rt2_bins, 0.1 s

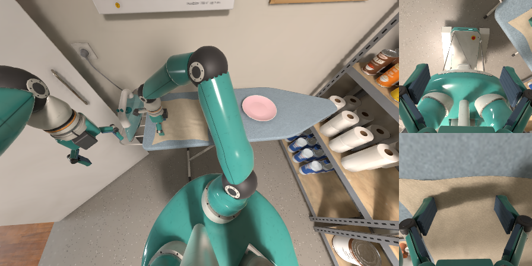R 498 -225 885, 0 -1 -100, 67 -74 0, 84. L 432 8 1096, 0 0 -100, 0 -100 0, 96. Camera 102 -52 1477, 32 -39 -86, -77 -64 0

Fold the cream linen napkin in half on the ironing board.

0 128 128 132 127 127 128 2 128 126 125 127 129 132 106
